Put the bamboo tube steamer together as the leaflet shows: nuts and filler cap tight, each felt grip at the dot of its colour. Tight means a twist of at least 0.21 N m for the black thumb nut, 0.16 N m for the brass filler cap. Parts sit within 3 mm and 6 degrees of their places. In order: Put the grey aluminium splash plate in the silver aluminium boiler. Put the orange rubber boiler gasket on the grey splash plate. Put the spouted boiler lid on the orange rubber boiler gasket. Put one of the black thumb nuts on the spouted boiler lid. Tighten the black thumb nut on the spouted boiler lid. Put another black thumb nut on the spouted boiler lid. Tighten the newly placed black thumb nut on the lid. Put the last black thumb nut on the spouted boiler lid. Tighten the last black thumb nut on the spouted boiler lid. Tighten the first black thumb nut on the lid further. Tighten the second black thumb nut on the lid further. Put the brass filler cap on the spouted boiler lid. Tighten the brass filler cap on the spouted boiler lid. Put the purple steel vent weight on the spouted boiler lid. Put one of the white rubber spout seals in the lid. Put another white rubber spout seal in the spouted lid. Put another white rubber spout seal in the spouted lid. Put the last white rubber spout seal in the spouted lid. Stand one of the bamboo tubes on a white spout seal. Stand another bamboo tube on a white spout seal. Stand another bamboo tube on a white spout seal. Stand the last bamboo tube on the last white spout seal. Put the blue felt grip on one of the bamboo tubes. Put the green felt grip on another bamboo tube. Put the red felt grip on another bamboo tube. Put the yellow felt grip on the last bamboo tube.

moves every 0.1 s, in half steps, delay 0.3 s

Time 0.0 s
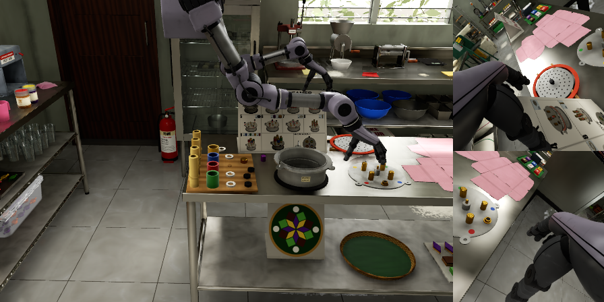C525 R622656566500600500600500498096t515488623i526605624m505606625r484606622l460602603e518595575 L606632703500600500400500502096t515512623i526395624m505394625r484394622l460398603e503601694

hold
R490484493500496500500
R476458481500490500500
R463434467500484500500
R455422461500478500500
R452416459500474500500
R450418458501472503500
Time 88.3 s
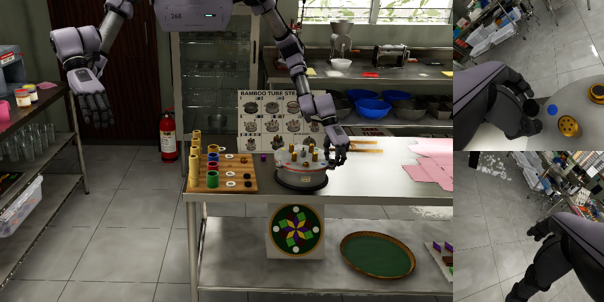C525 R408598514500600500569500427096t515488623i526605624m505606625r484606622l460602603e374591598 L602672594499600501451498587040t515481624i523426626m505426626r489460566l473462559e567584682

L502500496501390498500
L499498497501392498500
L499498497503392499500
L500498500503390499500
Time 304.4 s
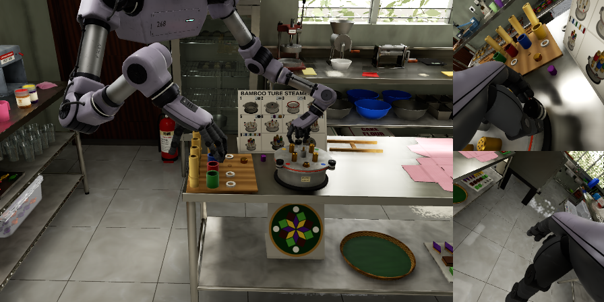C525 R483598457500600500599500489096t515488623i526605624m505606625r484606622l460602603e403591499 L578673643500600500597500524045t516484624i523424625m505424625r489460562l473462556e533589657

hold
L500498500
L502496501
L502496501500484500500
L500498500500446500500
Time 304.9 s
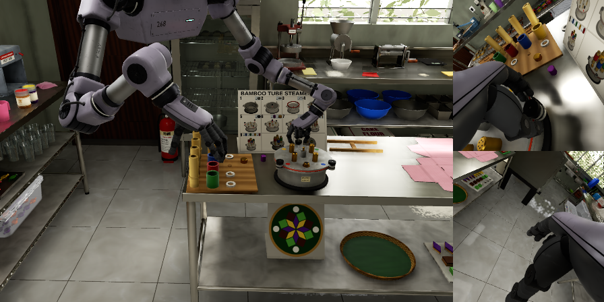C525 R483598457500600500599500489096t515488623i526605624m505606625r484606622l460602603e403591499 L578673643500600500597500524044t515483624i523424625m505424625r489460566l473462559e533589657

L499500502500414500500
L501500503500398500500
L500500500498396499500
L498498499498398499500
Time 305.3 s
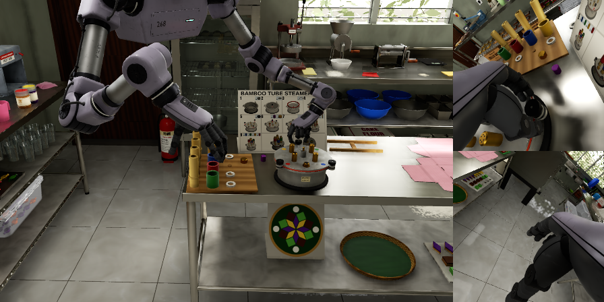C525 R483598457500600500599500489096t515488623i526605624m505606625r484606622l460602603e403591499 L578672643500600500588500547044t515483624i523424625m505424625r489460566l473462559e531586665

L497500501498396499500
L499500502498394499500
L498500499496400498500
L498500499496412498500
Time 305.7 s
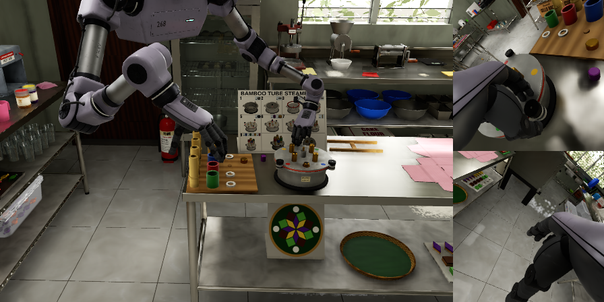C525 R483598457500600500599500489096t515488623i526605624m505606625r484606622l460602603e402591499 L578672643500600502534499594044t515483624i523424625m505424625r489460566l473462559e524578683

L497500501498420499500
L500500500499428497500
L499500497499432497500
L499500497499434497500
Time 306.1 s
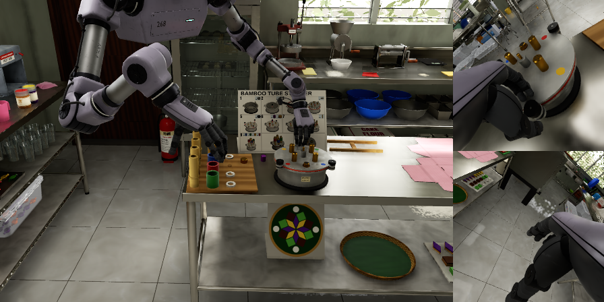C525 R483598457500600500599500489096t515488623i526605624m505606625r484606622l460602603e402591499 L578672643499600501474499596044t515483624i523424625m505424625r489460566l473462559e517573692

L500500496499432497500
L499500497499430497500
L499502497499428497500
L498502499501422498500
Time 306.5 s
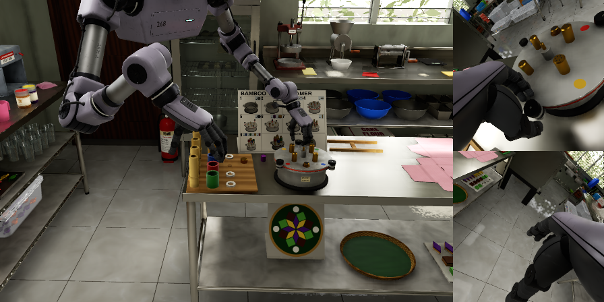C525 R483598457500600500599500489096t515488623i526605624m505606625r484606622l460602603e403591499 L578672643499600501431499572044t515483624i523424625m505424625r489460566l473462559e504577693

L499502497501410498500
L501500498502400496500
L504500497502396496500
L503500499503396499500
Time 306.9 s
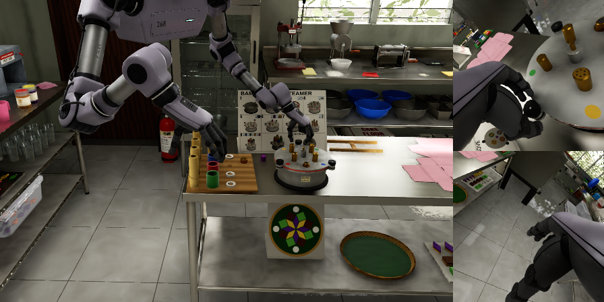C525 R483598457500600500599500489096t515488623i526605624m505606625r484606622l460602603e403591499 L578672643499600500402499521044t515483624i523424625m505424625r489460566l473462559e492587684

L501500498502394501500
L499488497502418501500
L499468497503458499500
L483462502503480499500
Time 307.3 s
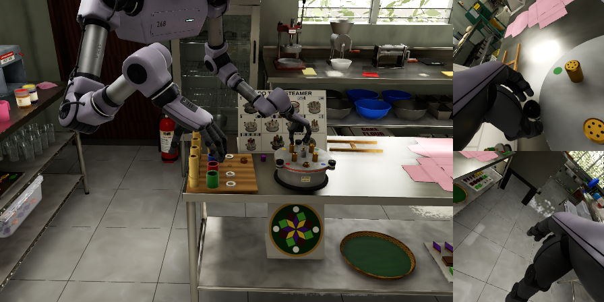C525 R483598457500600500599500489096t515488623i526605624m505606625r484606622l460602603e403591499 L578672643500600499409499458044t515483624i523424625m505424625r489460566l473462559e490595673

L458472503502482501500
L432492500501474503500
L418508497500466500500
L413520497500462500500
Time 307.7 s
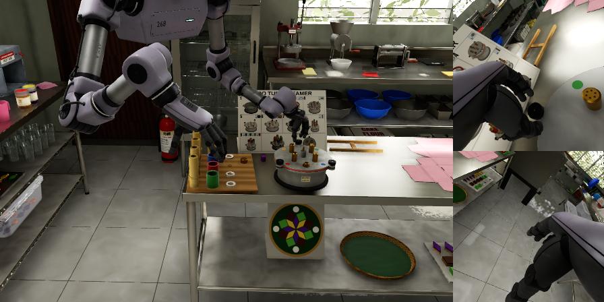C525 R483598457500600500599500489096t515488623i526605624m505606625r484606622l460602603e403591499 L576666643500600500434500425044t515483624i523424625m505424625r489460566l473462559e490598666

L417528499500460500500
L420530501502460501500
L424530503502462501500
L419532503499460502500
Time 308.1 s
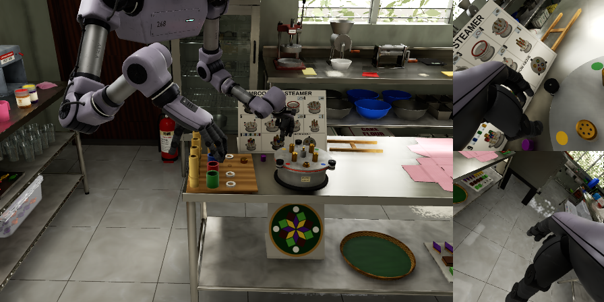C525 R483598457500600500599500489096t515488623i526605624m505606625r484606622l460602603e403591499 L561668642500600500451500413044t515483624i523424625m505424625r489460566l473462559e481599663

L417534504499460502500
L417534504500462500500
L413534502500462500500
L416534501500464500500
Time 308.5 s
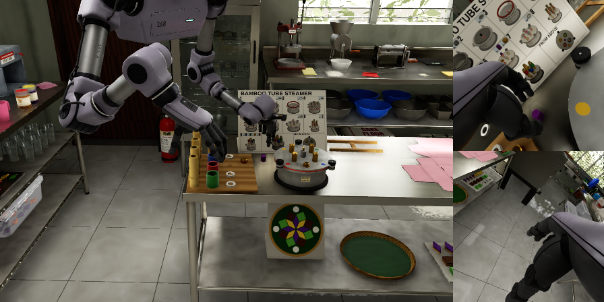C525 R483598457500600500599500489096t515488623i526605624m505606625r484606622l460602603e403591499 L542675643500600500482500402044t515483624i523424625m505424625r489460566l473462559e469600656

L426530499500472500500
L445520501499482502500
L472510501
L496502500500498500500
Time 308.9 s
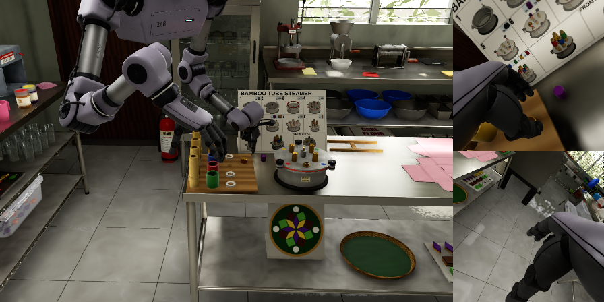C525 R483598457500600500599500489096t515488623i526605624m505606625r484606622l460602603e403591499 L525682643501600500509500400044t515483624i523424625m505424625r489460566l473462559e461599651

hold
hold
L502518501
L503536499
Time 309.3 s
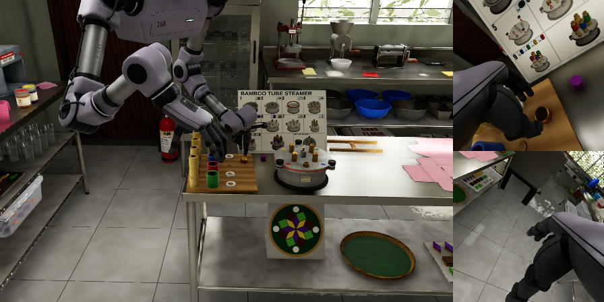C525 R483598457500600500599500489096t515488623i526605624m505606625r484606622l460602603e403591499 L519684643500600500514500401044t515483624i523424625m505424625r489460566l473462559e459598651

L501540498
L501536498
L500532500
L499526502
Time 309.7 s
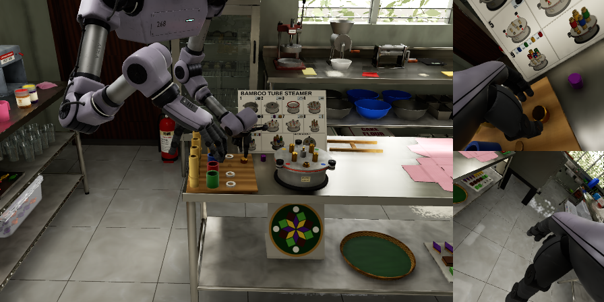C525 R483598457500600500599500489096t515488623i526605624m505606625r484606622l460602603e403591499 L520689643500600500514500401044t515483624i523424625m505424625r489460566l473462559e461599649

hold
L500504500
hold
hold
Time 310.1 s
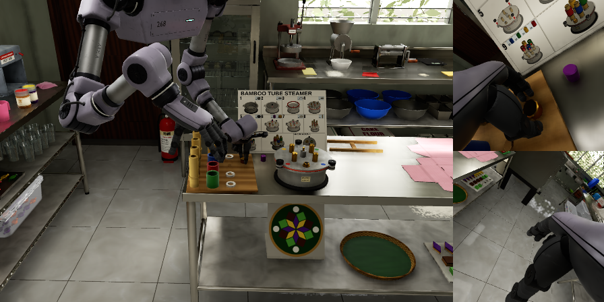C525 R483598457500600500599500489096t515488623i526605624m505606625r484606622l460602603e403591499 L519695643500600500514500401044t515483624i523424625m505424625r489460566l473462559e463600648

hold
hold
hold
L499500497
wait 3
L501500503t500498500i500501500m500501500
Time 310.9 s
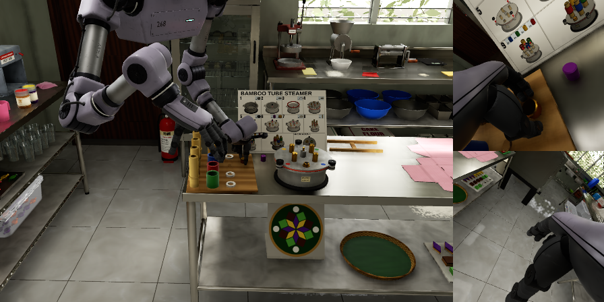C525 R483598457500600500599500489096t515488623i526605624m505606625r484606622l460602603e403591499 L520695643500600500514500401044t515483624i523424625m505424625r489460566l473462559e463601648

L502502505t500495500i500505500m500504500
Lt500492500i499508500m500508500
hold
Lt501492499i500503500m500503500
L500498500t500501500
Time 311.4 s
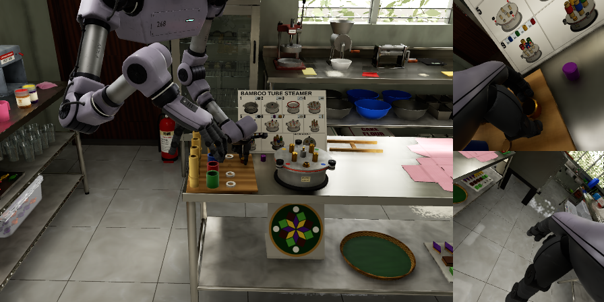C525 R483598457500600500599500489096t515488623i526605624m505606625r484606622l460602603e403591499 L520695643500600500514500401041t515481624i523425625m505425625r489460566l473462559e464601648

Li500503500m500503500
L500498500t500493499i500504499m500504499
L501486498t502480495i499510498m500509497r500500497l500500498
L503468499t503470490i499513496m500512495
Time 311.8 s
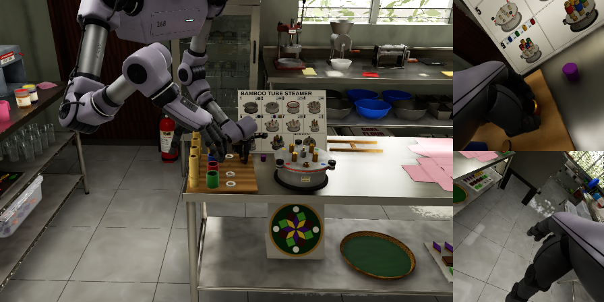C525 R483598457500600500599500489096t515488623i526605624m505606625r484606622l460602603e403591499 L520695643500600500514500401029t515475624i522431625m505431625r489460566l473462559e464600648

L503452499502502501500t502475491r500500497l500500497
L505442496502504501500t502477492i499513496r500500497
L513428484500506500500t502480494i499512497m500512496l500500498
L526418473500508500500t502482495i499511497m500511497r500500497l500500498
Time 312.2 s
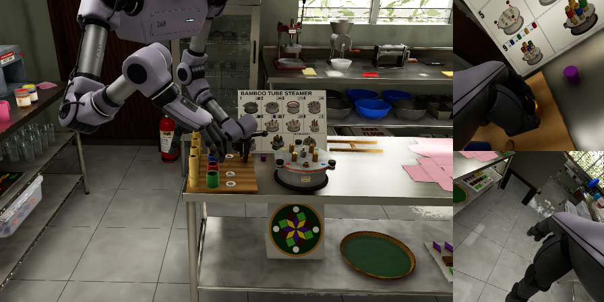C525 R483598457500600500599500489096t515488623i526605624m505606625r484606622l460602603e403591499 L520692643500600500514500401024t515472624i522433625m505433625r489460563l473462558e462600649

L544424460500510500500t502484496i499510498m500510497r500499497l500500498
L558434445500512500500t501486496i499507498m500507497l500499498
L570448435500512500500t501487497i500506499m500506498r500499497l500499498
L578460428500512500500t501489497i500505498m500504498r500499498l500499498
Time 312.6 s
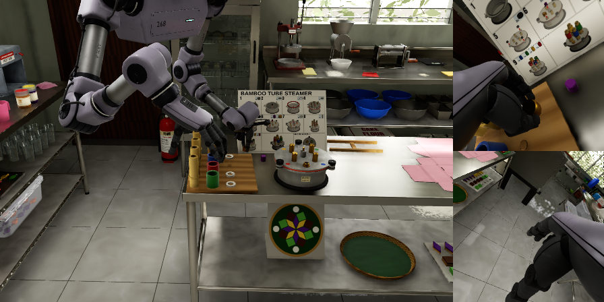C525 R483598457500600500599500489096t515488623i526605624m505606625r484606622l460602603e403591499 L524675639500600500509500400024t515473624i522434625m505433625r489460560l473462555e459599649

L582468426500512500500t501491498i500505499l500499498
L579470427500512500500r500499499
L579470427500514500500t501489497m500506498l500499499
L581472427500514500500t501488497i500506498
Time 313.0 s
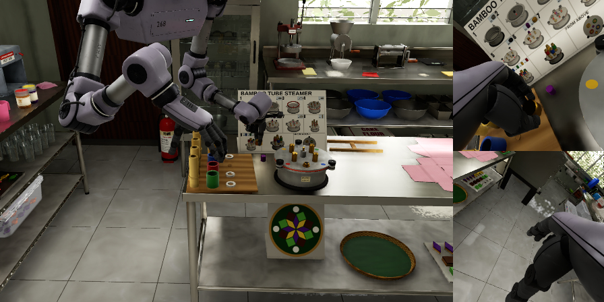C525 R483598457500600500599500489096t515488623i526605624m505606625r484606622l460602603e403591499 L538665626500600500500500400025t515473624i522434625m505433625r488458557l473461552e470604638

L581474427500512500500
L582476430500512500500
L581486427500512500500t501487497i499507499m500507498
L578498428498510499500t501486496i499507498
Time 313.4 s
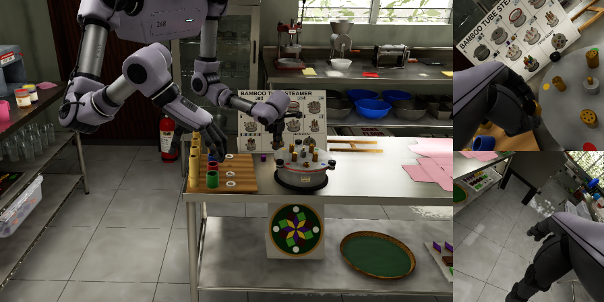C525 R483598457500600500599500489096t515488623i526605624m505606625r484606622l460602603e403591499 L553660612500600500492500400025t515473624i522434625m505433625r488457556l472460551e481606627

L564518439498508499500i499508498
L547538457499508497500i499507498
L527548478t502487497
L511546492
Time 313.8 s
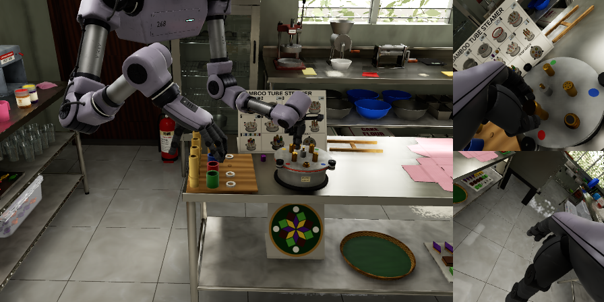C525 R483598457500600500599500489096t515488623i526605624m505606625r484606622l460602603e403591499 L570657597499600500484500401025t515473624i522434625m505433625r488457556l472460551e497604614

L503528499
Lt501487497
Lm500506498
Li500506499
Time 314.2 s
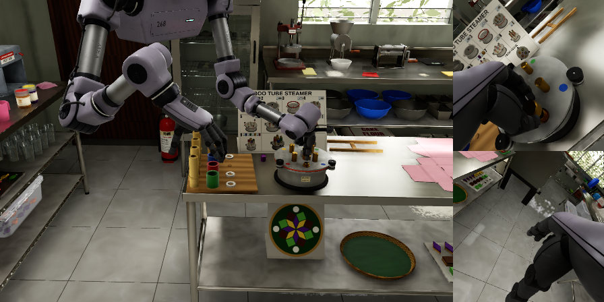C525 R483598457500600500599500489096t515488623i526605624m505606625r484606622l460602603e403591499 L577666591500600500480500402025t515474624i522434625m505433625r488457556l472460551e505602608

hold
L498502499
L499504497
L499506497t501489497
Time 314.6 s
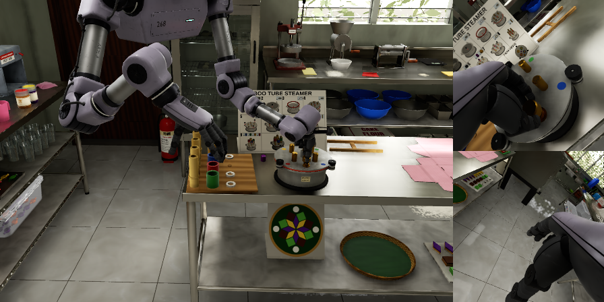C525 R483598457500600500599500489096t515488623i526605624m505606625r484606622l460602603e403591499 L577667591500600500480500402025t515474624i522434625m505433625r488457556l472460551e504602608

L499508497m500505498
L500510500i500505498
L500510500
L500510500
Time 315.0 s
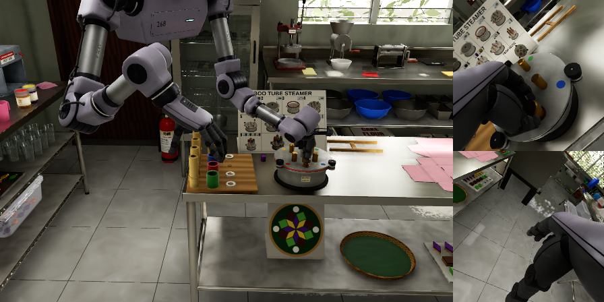C525 R483598457500600500599500489096t515488623i526605624m505606625r484606622l460602603e403591499 L577668591500600500480500402025t515474624i522434625m505433625r488457556l472460551e505602608

L500510500t501487497i499507499m500507498
Lt501484496i499508498m500508497
Li499509498
L497504501
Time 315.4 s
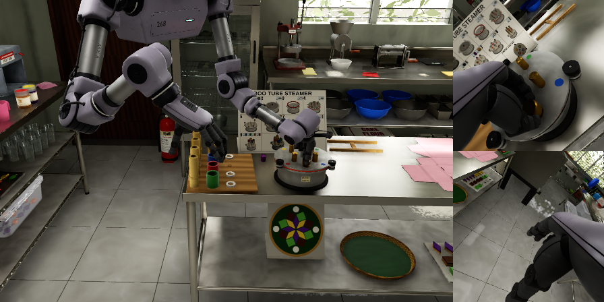C525 R483598457500600500599500489096t515488623i526605624m505606625r484606622l460602603e403591499 L577670591501600500480500402025t516473624i522433625m505433625r488457556l472460551e505601608

Lt501485496i499508498
L497504501501502503500
hold
L496502503501512503500
L496504503499548502500
L496504503499586502500
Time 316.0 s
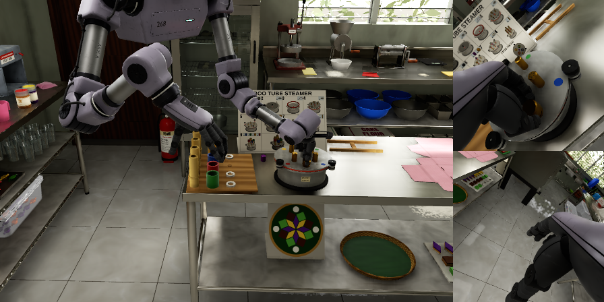C525 R483598457500600500599500489096t515488623i526605624m505606625r484606622l460602603e403591499 L577670591500600500480500402025t515473624i522434625m505434625r488457556l472460551e505601608

L496504503500606500500
L496502503501612498500
L496502503500614500500
L496502503500614500500t500484496m500507498
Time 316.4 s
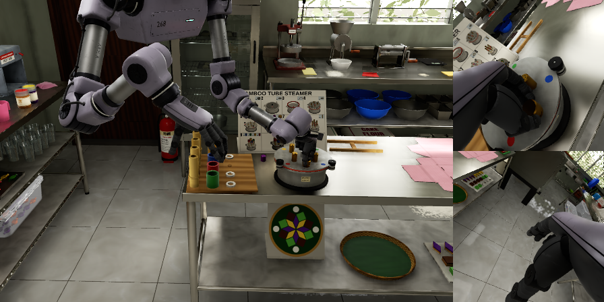C525 R483598457500600500599500489096t515488623i526605624m505606625r484606622l460602603e403591499 L577670591499600500435499424025t516474624i522434625m505434624r488457556l472460551e495605616

L498502504498612499500
L498502504498610499500
L498502504498612499500
L498502504498612499500
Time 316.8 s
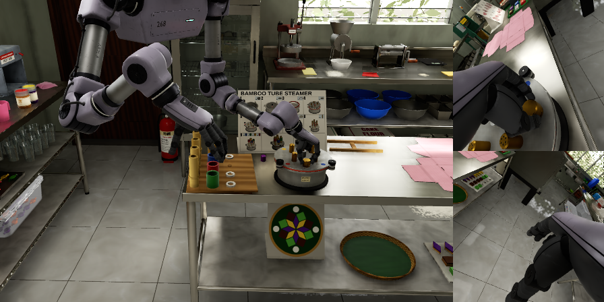C525 R483598457500600500599500489096t515488623i526605624m505606625r484606622l460602603e403591499 L577670590499600501400499494025t516473624i522434625m505434625r488457556l472460551e486606632

L500502504498612499500
L501502503500610500500t499485496m500506498
L501502503499610502500i500507498
L501502503499614502500t499486496
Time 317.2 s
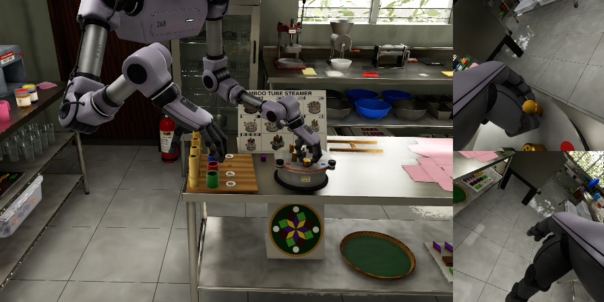C525 R483598457500600500599500489096t515488623i526605624m505606625r484606622l460602603e403591499 L577670591501600501426500568025t516473624i522434625m505434625r488457556l472460551e492604648

L502502501497614501500
L502502501497612501500
L504500502499612502500t500484496i500508498m500507498
L504500500499612502500t500482496m500508498
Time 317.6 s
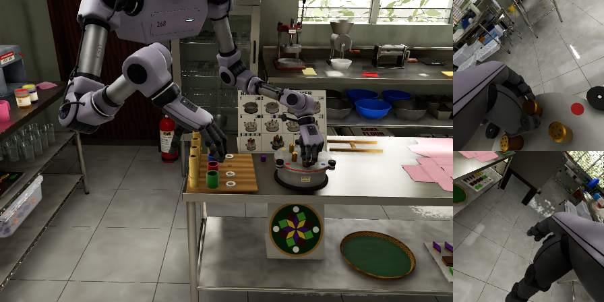C525 R483598457500600500599500489096t515488623i526605624m505606625r484606622l460602603e403591499 L577671591502600501497499600025t515474624i522434625m505434625r488457556l472460551e511600653

L503500499499610502500t500482495i499509497m500509497
L504500497501612503500
L502500496502614501500t500484496i499509498m500509497
L500500496502612501500t500485496
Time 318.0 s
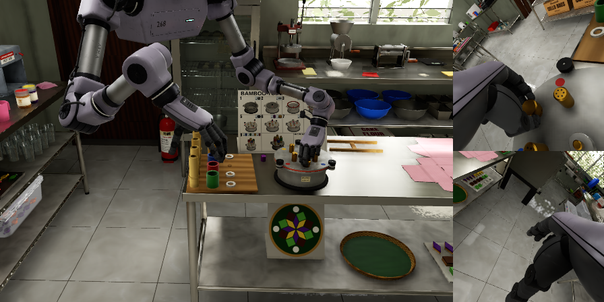C525 R483599457500600500599500489096t515488623i526605624m505606625r484606622l460602603e403591499 L577671591502600499561500580024t515473624i522434625m505433625r488457556l472460551e523598643

L499500497502612501500
L499500497502606501500
L497500496502568501500t500487496i500508498m500507497
Lt500487497i500507498
